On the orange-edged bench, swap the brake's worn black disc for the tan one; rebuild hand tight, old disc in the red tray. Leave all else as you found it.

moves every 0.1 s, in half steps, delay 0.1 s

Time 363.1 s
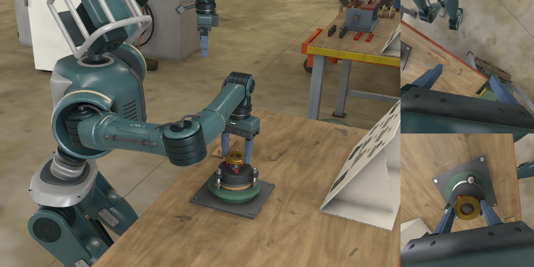C526 R526676573500600498418501557060e493630506 L505634686499600501503499600110e442594726

R500502500
R500500500
hold
hold
R499508498
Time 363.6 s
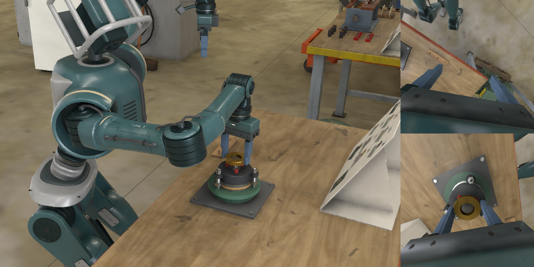C526 R526677573500600498418501557060e493630506 L505634686499600501503499600110e442594726

R499518498500508500500
R500514500500546500500
R500506500500588500500
R500506500500608500500e498488501
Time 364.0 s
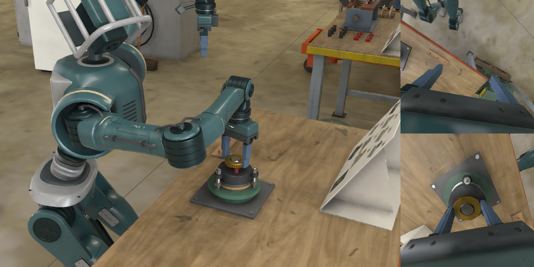C526 R526679573499600498441501581060e493631506 L505634686499600501503499600110e442594726

R500506500500612500500
R500506500501612502500
R500506500501614502500
R502506499501614502500e498490501
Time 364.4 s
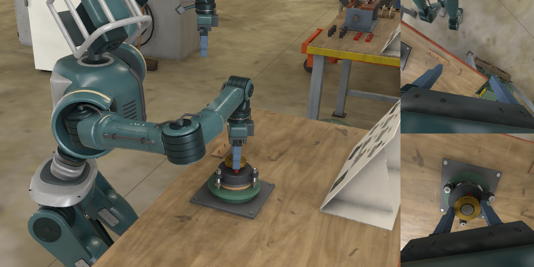C526 R526679573498600499511501599060e493629506 L505634686499600501503499600110e442594726

R502506499501612502500
R502506499500612500500
R502504499500612500500
R502504499500612500500e497490500
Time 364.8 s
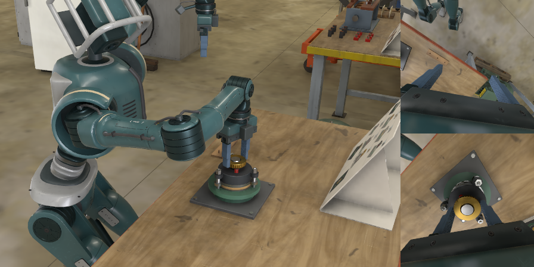C526 R527679573498600501582501557060e492626506 L505634686499600501503499600110e442594726

R502504499500612500500
R500504500500614500500e497484503
R500504500500614500500
R499504498500612500500
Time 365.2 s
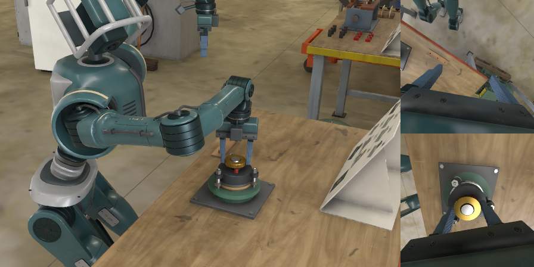C526 R527679573500600502597501476060e492624506 L505634686499600501503499600110e442594726

R499504498500612500500
R499504498501612502500e496486501
R499504498501612502500
R499504498500612503500
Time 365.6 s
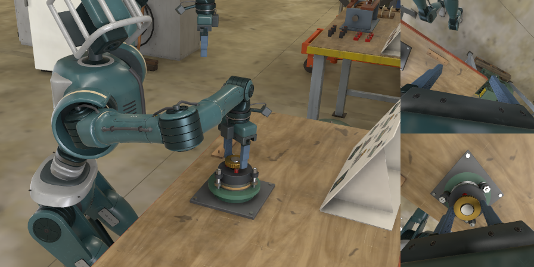C526 R527679573502600502547501412060e491621507 L505634686499600501503499600110e442594726

R499502498500612503500
R499504498501612502500e495482504
R499504498500612500500
R499504498500612500500
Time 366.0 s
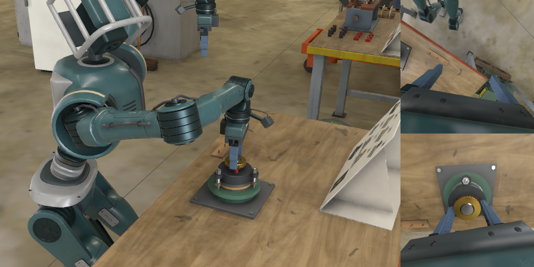C526 R527679573503600500455501411060e490617508 L505634686499600501503499600110e442594726

R499502498501612502500
R500504497501612502500
R500504497500612500500e495482504
R500504497500612500500
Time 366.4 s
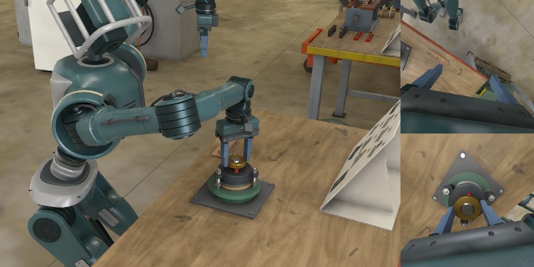C526 R526679573502600499403501475060e489613508 L505634686499600501503499600110e442594726

R500504497500602500500
R500504497498564501500
hold
hold
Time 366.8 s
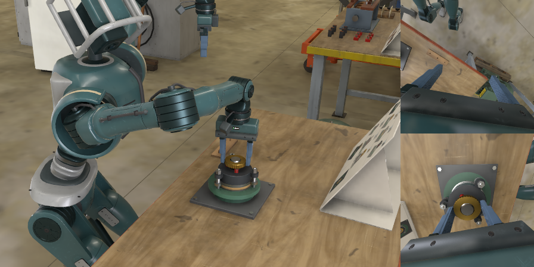C526 R526679573501600498403501524060e488611509 L505634686499600501503499600110e442594726

R500504497500500500500
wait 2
R500506497498500501514
R500506497498500501510
hold
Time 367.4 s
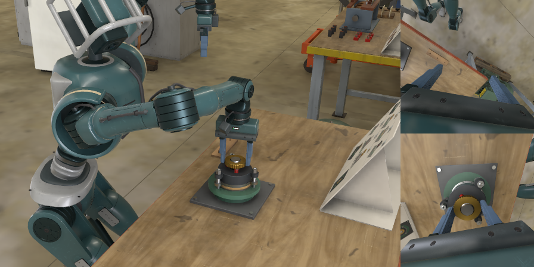C526 R526680573500600498403501525068e489611509 L505634686499600501503499600110e442594726

hold
R501498502500490500500
R500498503500450500500
R498500501500408500500e502510496
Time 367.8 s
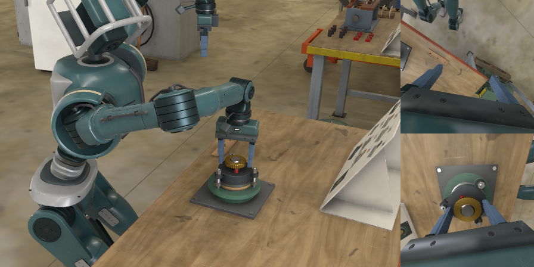C526 R526680573501600498401501517070e489612509 L505634686499600501503499600110e442594726

R500500500502388499500
R500498500502384499500
R500498500500384500500
R503500500500386500500
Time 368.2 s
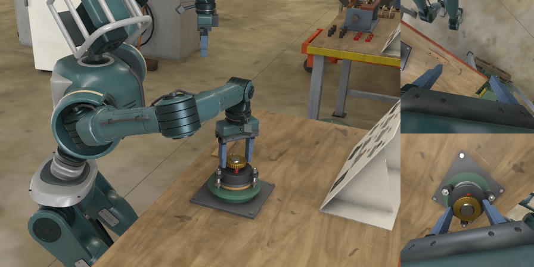C526 R526679573502600500422501438070e490616508 L505634686499600501503499600110e442594726

R503500500500384500500e504512499
R500500500500384500500
R498500501500384500500
R500500500500384500500
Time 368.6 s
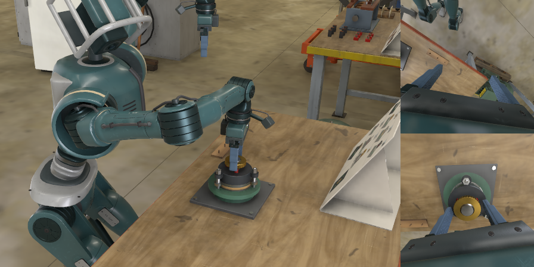C526 R527679573502600501487501401070e491618507 L505634686499600501503499600110e442594726

R500500500502384499500
R500502500502384499500e500508497
R500502500500384500500
R498500501500386500500
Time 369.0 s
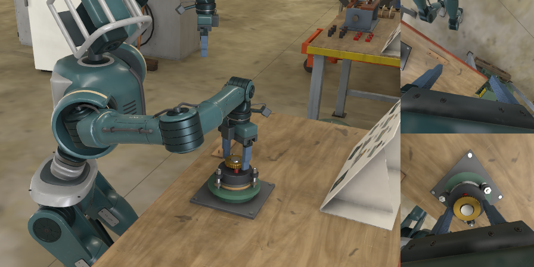C526 R527680573501600503568502427070e491622506 L505634686499600501503499600110e442594726

R498500501500384500500
R500500500500384500500
R502500499500384500500e502508499
R503498500500384500500
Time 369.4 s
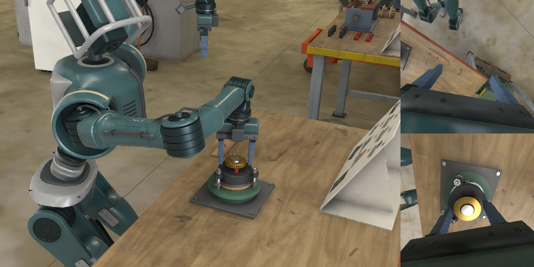C526 R527680573498600502600502506070e492625506 L505634686499600501503499600110e442594726

R500498500502384499500
R500500500500386500500
R500500497500386500500
R500500500500392500500e501502502
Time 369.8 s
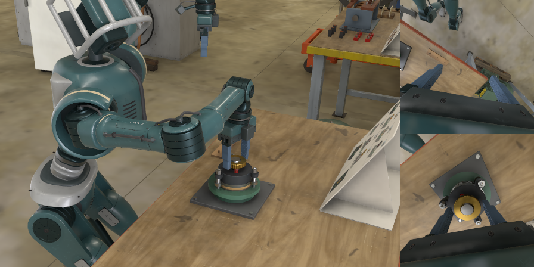C526 R527679573498600500550501587070e493628506 L505634686499600501503499600110e442594726

R500500500500432500500
hold
R500500500
hold
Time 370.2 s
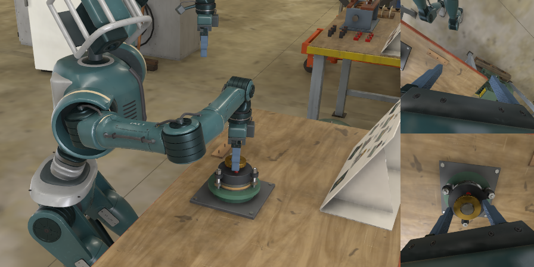C526 R527679573498600499511501599070e493628506 L505634686499600501503499600110e442594726

R500500500500500500460
R500500500500500500460
R500500500500500500460
hold
hold
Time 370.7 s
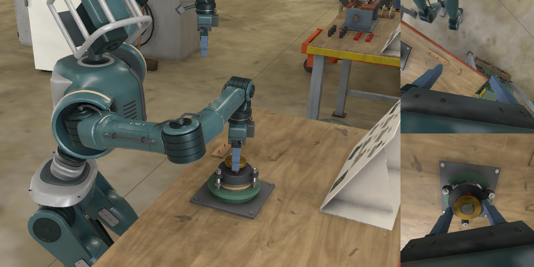C526 R527679573498600499511501599064e493628506 L505634686499600501503499600110e442594726

R500500500500500500460
R499500498500500500490
R499500498500500500490
R499500498500508500490
R497500500500550500500
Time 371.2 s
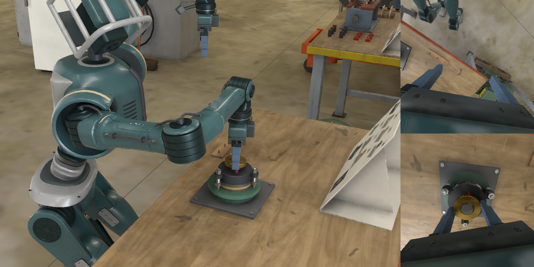C526 R527679573498600499511501599060e493628506 L505634686499600501503499600110e442594726

R497500500500594500500
R496500501500612500500
R496500501500616500500
R496502501500618500500e497482503
